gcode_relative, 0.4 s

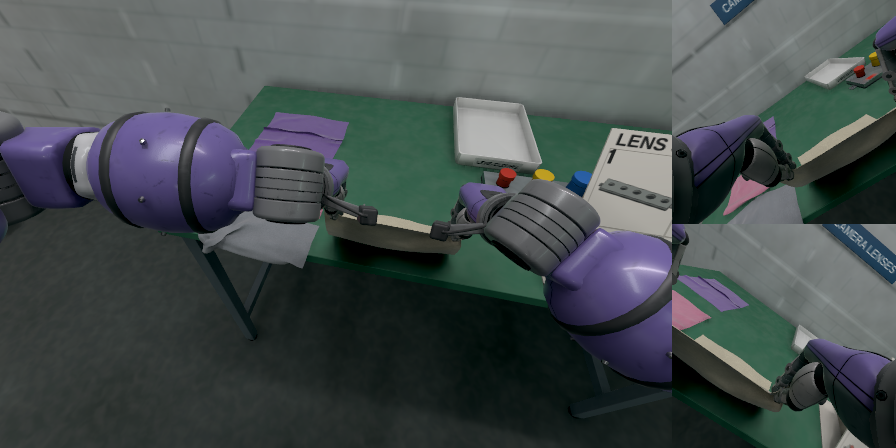R 489 -117 143, 16 0 -99, 99 0 16, 0, tips 17 42 124, 25 48 125, 6 46 125, -11 43 56. L 483 92 157, 16 -1 -99, -99 0 -16, 0, tips 16 -41 125, 24 -47 125, 6 -48 126, -10 -43 56. Base. Head 12 50. Camera 139 16 540, 63 13 -77, 21 -98 0

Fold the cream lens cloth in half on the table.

T1 G91 G1 X-23.6 Y0.3 Z-26.1 A0.0 B0.0 C0.0 S0.5
T2 G91 G1 X-23.0 Y0.2 Z-28.7 A0.0 B0.0 C0.0 S0.2
